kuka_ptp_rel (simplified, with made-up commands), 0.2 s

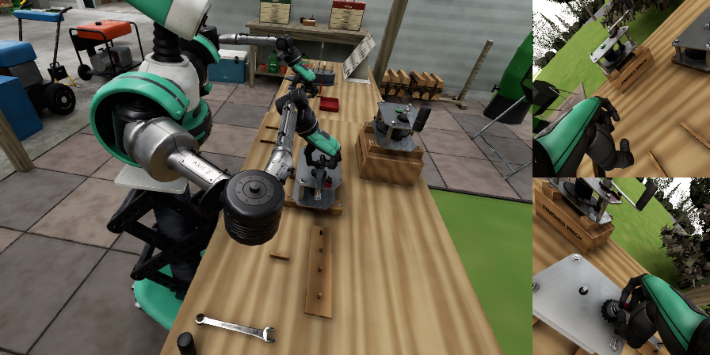R joints 86 42 -78 125 49 -95 82, 457 -73 994, 0 0 -100, 100 -8 0, 5, tips 14 33 108, 20 62 108, 6 44 75, -10 42 67, -21 41 60. L joints 77 97 -65 118 94 -57 1, 445 374 1024, 0 0 -100, -94 34 0, 21, tips 17 -22 107, 17 -72 108, 6 -44 74, -10 -40 66, -22 -39 59. Torso joints 259. Base. Camera 284 -702 1447, 2 78 -62, 100 1 5

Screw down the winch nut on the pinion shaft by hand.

R: PTP_REL {A1 0.00, A2 0.07, A3 0.02, A4 0.12, A5 0.00, A6 -0.02, A7 0.04}
R: GRIP(0.0)
R: SET_thumb({thumb_x 1.2, thumb_y -0.2, thumb_z -0.5})
R: SET_index({index_x -1.3, index_y 0.5, index_z 0.3})
L: PTP_REL {A1 0.02, A2 0.09, A3 0.02, A4 0.12, A5 0.00, A6 0.01, A7 0.05}
L: GRIP(20.7)
